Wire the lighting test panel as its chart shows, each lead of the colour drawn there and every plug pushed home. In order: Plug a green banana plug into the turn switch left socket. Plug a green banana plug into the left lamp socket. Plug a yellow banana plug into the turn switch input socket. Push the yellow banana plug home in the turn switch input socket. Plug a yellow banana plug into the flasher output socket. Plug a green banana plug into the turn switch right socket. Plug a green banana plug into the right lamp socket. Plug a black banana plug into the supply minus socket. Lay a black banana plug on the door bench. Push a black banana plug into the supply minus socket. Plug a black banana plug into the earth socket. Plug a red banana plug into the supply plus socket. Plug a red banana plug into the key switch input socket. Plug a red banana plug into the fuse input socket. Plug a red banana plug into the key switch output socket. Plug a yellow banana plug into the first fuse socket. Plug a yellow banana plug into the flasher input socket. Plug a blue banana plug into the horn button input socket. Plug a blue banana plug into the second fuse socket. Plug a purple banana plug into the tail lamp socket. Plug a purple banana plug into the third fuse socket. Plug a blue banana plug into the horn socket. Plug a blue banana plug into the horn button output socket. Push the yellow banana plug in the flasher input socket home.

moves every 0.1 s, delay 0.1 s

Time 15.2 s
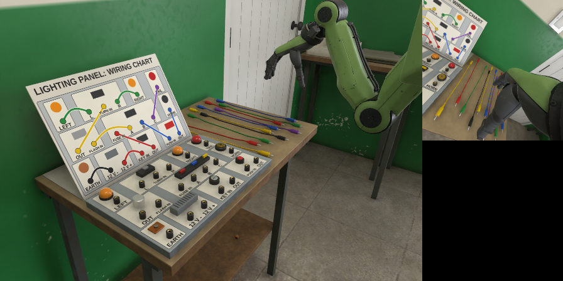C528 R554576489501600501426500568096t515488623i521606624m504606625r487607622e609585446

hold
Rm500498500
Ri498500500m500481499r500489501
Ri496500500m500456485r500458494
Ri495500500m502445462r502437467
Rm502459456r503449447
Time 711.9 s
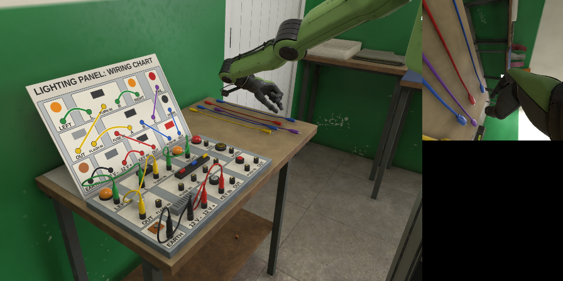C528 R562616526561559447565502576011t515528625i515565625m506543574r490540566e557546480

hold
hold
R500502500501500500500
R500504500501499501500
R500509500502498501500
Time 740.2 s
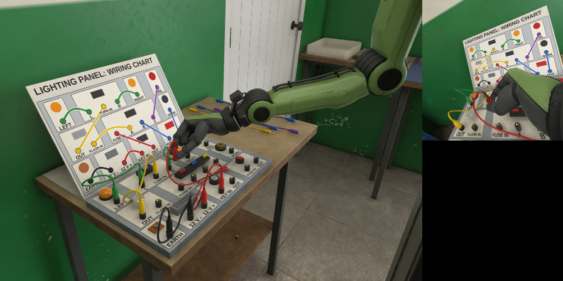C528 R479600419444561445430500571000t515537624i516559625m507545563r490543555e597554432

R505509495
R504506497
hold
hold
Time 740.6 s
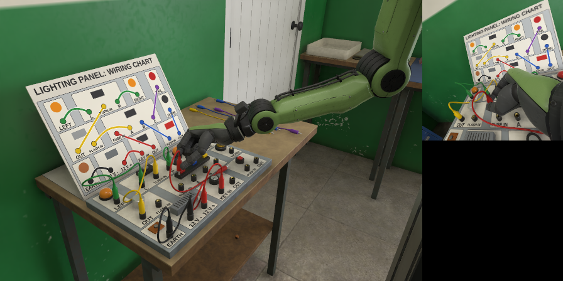C528 R481604417444561444429500571000t515537624i516559625m507545563r490543555e597554430

hold
hold
R500502500501500500500
R500504500501500499500
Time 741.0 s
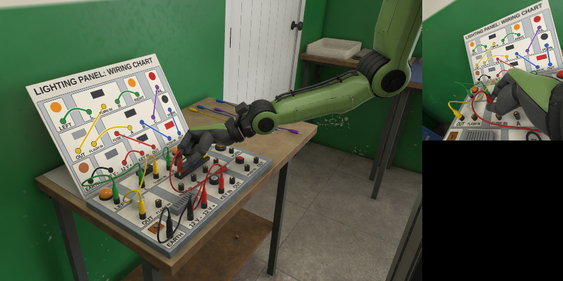C528 R482605417444561444429500571000t515537624i516559625m507545563r490543555e598554430

R501506500
R501508500500500499500
R500509500501500498500
R499508500
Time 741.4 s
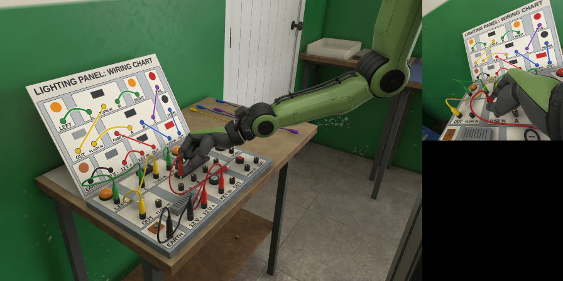C528 R482608417445563444429501570000t515537624i516559625m507545563r490543555e597554430

R500507500
R500505500500500499500
hold
hold
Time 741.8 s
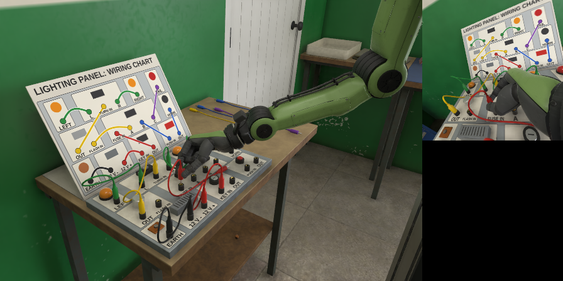C528 R482610417447564445429501570000t515537624i516559625m507545563r490543555e595554430

hold
R500501500
R500502500500500499500
R500502500
R500503500499501499500
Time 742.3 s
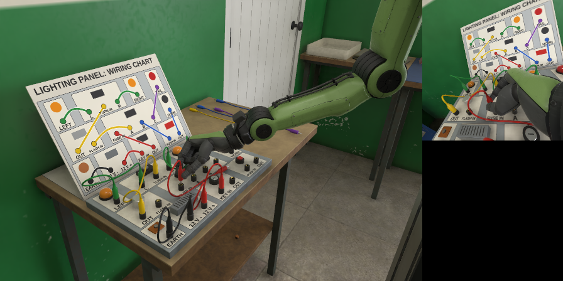C528 R482611417447564445429502570000t515537624i516559625m507545563r490543555e595554429

R500504500
R500504500500500500500
R500504500
hold
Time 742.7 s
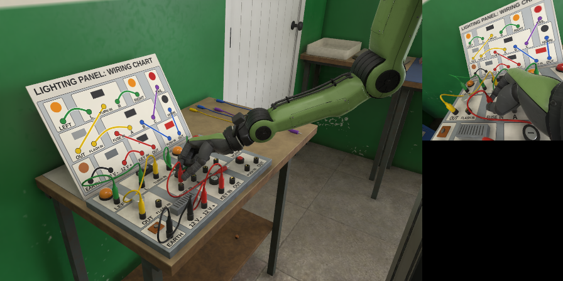C528 R482612417447564445429503571000t516537625i516558625m507545563r490543555e594554429

R501502500t501517494i503484494
Rt501520493i503482493
R500502500t502522491i504479491
Rt502525490i504477490
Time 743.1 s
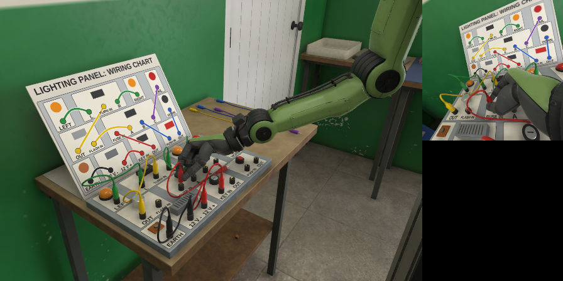C528 R482613417447564445429503571000t516537624i516558625m507545563r490543555e594554429

Rt503528487i505473487
R500502500
R500503500i504473487
R500505500
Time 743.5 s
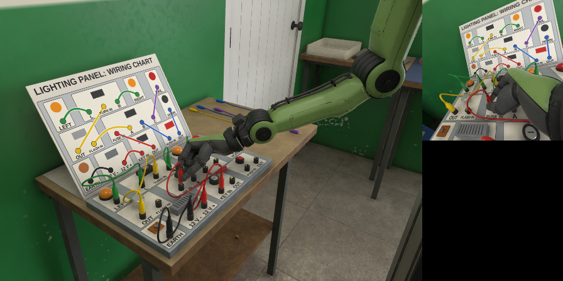C528 R482613417447564445429503571000t516538624i516558625m507545563r490543555e594554429

R500505499
R501506499
R501507500
R501508500
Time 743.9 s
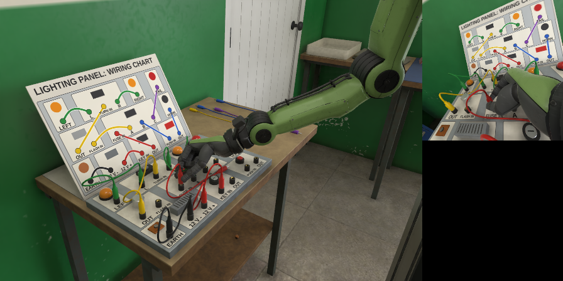C528 R482614417447564445429502571000t516538624i516559625m507545563r490543555e593554429

R501509500
R501510500
R501509500
R501508500
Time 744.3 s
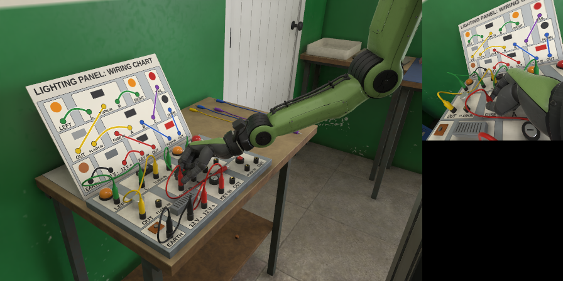C528 R482615417446564445429502571000t517538624i517558625m507545563r490543555e592554429

R502509500
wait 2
R501508500
R501507500
R501505500
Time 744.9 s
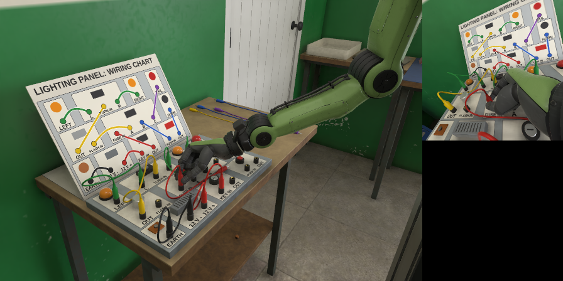C528 R482615417446563445429502571000t517538624i517558625m507545563r490543555e592554429

R501503500
R501502500
R501501500
R501500500
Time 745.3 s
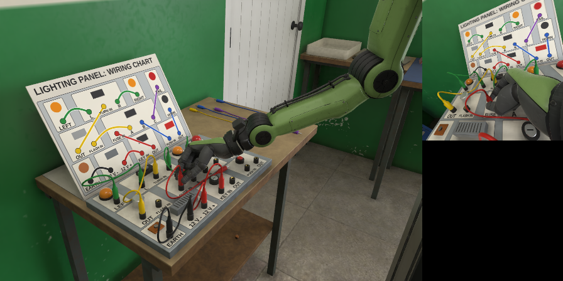C528 R482615417447564445429502571000t516538624i517559625m507545563r490543555e593554429

R501500500
hold
Rt502520492i503479492
Rt501512496i502487496m500500499
Rt501516494i502484494
Rt502520492i504479491
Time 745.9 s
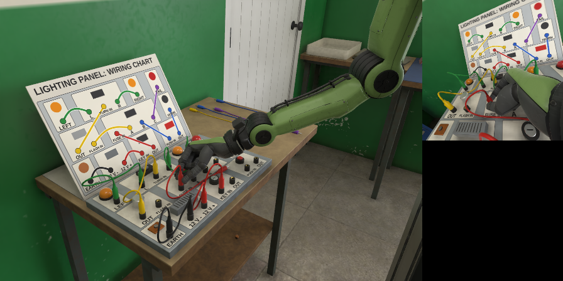C528 R482615417447564445429503571000t516538624i516559626m507545562r490543555e593554429

Rt502523491i504476490
R500502500t503526489i504474488m500500501
R500503500t501518493i500481492
R500506500t502520492i504480492
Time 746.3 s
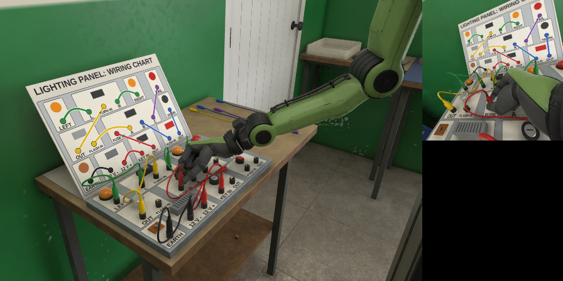C528 R482615417447564445429502571000t516538624i516559625m507545562r490543555e593554429

R501508500t502523490i504477490
R501508500t502526489i503474488
R500507499t500528487i499472486
R500508499i501472486
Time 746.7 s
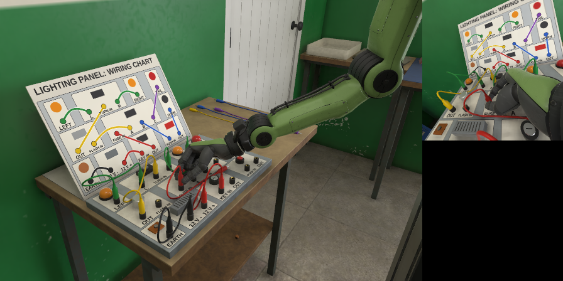C528 R482616417446564445429502571000t518538624i519559626m507545563r490543555e592554429

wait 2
R501508500
R501507500
R501506500
R501504500
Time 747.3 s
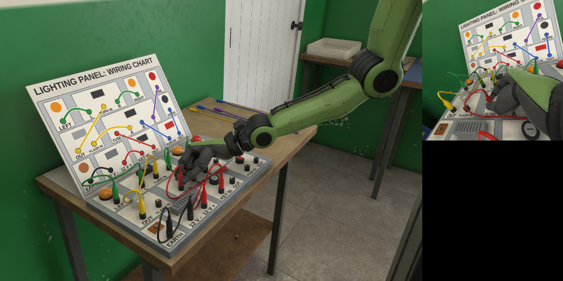C528 R482615417446563445429502571000t517538624i517559626m507545563r490543555e592554429

R501503500
R501501500
hold
R500501500
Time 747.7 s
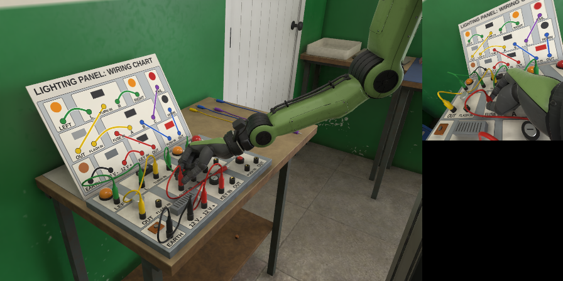C528 R482615417447564445429502571000t516538624i517559626m507545563r490543555e593554429

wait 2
R501501501t502525489i503475488r500500501
Rt501512495i501487494m499501503r500498505
Rt499496499i499501499m499498508r500499505
Rt499491500i497506500m500499507r500497507
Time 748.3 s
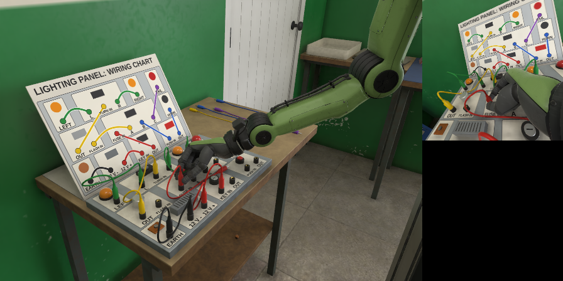C528 R482615417447564445429503571000t516538624i518559626m507545564r490542557e593554429

Rt499490500i498507500m500499507r500498507
Rt499492501i498506500m500500505r500499505
R499499499t500497500i500502500
hold
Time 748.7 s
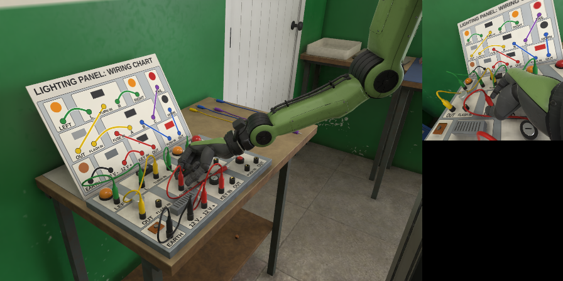C528 R482616417447565445429503571012t515528624i515566625m506544573r490540565e593554429

Rt500501500i500499500
hold
hold
R501497502500500501500
R503494504500500503500
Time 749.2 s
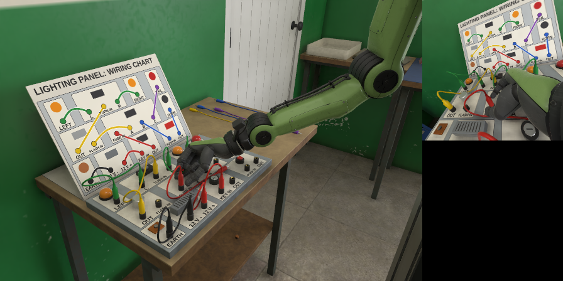C528 R482615417447564445429503571012t515528624i515566625m506544574r490540566e593554429

R506489507501499505500
R509483509502499507500
R513476513503498507500
R517471515504498505500
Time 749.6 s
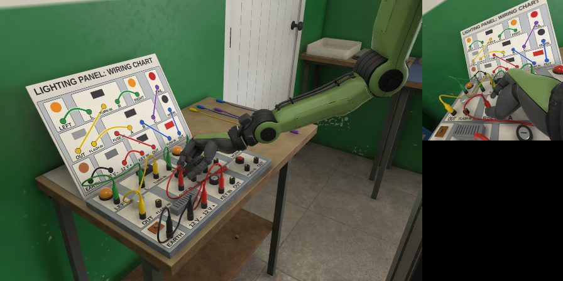C528 R484610419444562445429497570011t515528624i515566625m506544574r490540566e598554432

R520470518506498500500
R522472520508498495500r500500501
R524477522510498490500
R527483524511498487500
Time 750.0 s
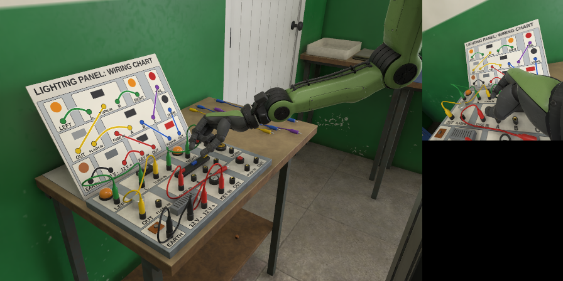C528 R492598427445566448426491567011t515528624i515566625m506544574r490540566e610551441

R530488524511499486500
R531493523511499485500
R531498523511500485500
R531501524511501485500
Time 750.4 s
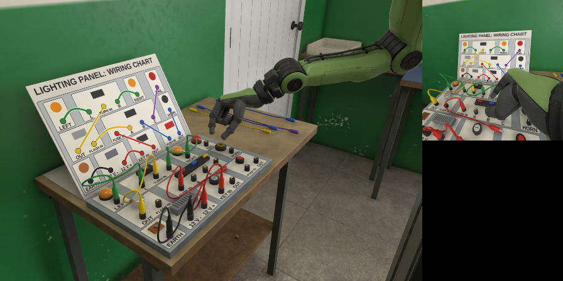C528 R505594437462583460424496564012t515528624i515566625m506544574r490540567e618545454

R530502525510502484500
R530503525511503484500
R530503525510503484500
R530503525510504484500
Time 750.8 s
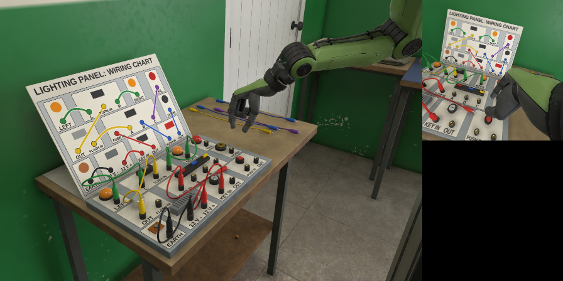C528 R519595449482595474425504566012t515528624i515566625m506544574r490540567e622539464

R530502525510504484500
R530502524510505484500
R529501524510506484500
R529501525509507485500
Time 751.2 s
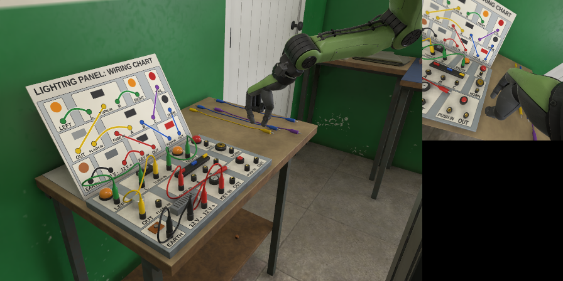C528 R534597460503599489431510572011t515528624i515566625m506544574r490540567e623534471

R531501525509507485500
R532501525509508485500
R531500524509508485500
R530500524509509485500
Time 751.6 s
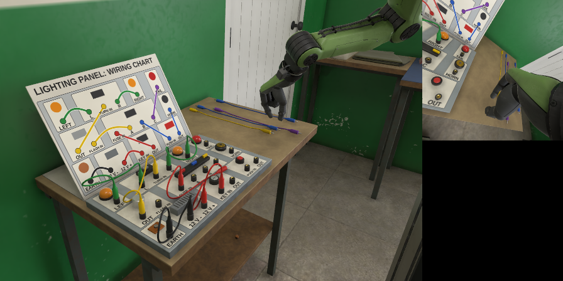C528 R548598471525597501442514581011t515528624i515566625m506544574r490540567e623531475

R531500524509509485500
R531500524509510486500
R530500524509510486500
R530501524509510486500
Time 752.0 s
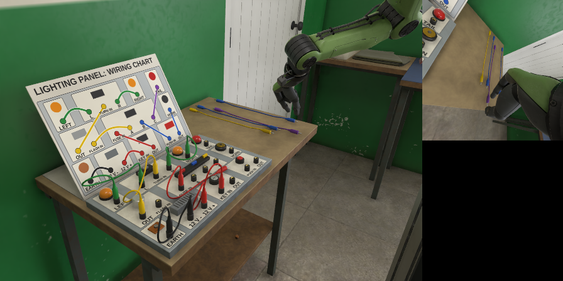C528 R562599482545589508457513589011t515528624i515566625m506544574r490540567e623529477

R530501523509511487500
R530502522508512488500
R531504520508512488500
R531506519508513488500
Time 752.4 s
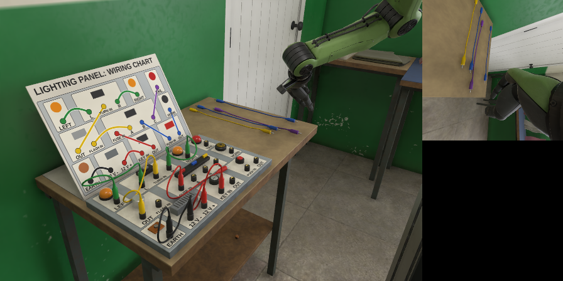C528 R576599492563577510475508596011t515528624i515566625m506544574r490540567e622529477

R528509518507513490500
R525511516506512492500
R521512513505510494500
R517512509503508495500
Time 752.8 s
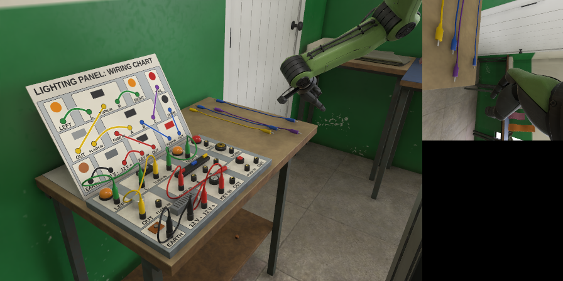C528 R590603500575566504494500600011t515528624i515566625m506544574r490540567e621531476

R511509506502506497500
R506506503502504499500
R503503501
hold
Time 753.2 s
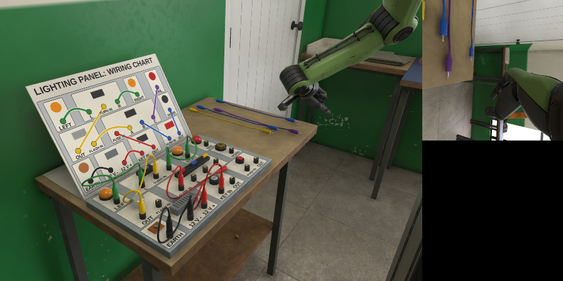C528 R595607503579562499504496600011t515528624i515566625m506544574r490540567e619533474

hold
hold
B500500502
B500500509
B500500519
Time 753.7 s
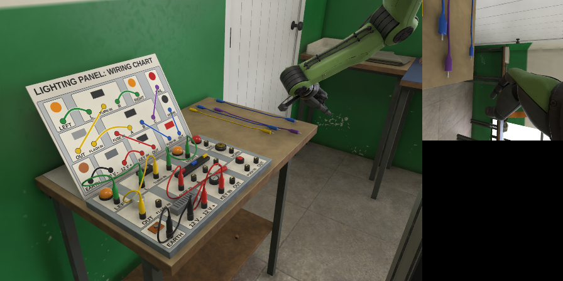C528 R596607503578562499504496600011t515528624i515566625m506544574r490540567e619533474

R499499500 B500500530
B500500540
B500500549
B500500557
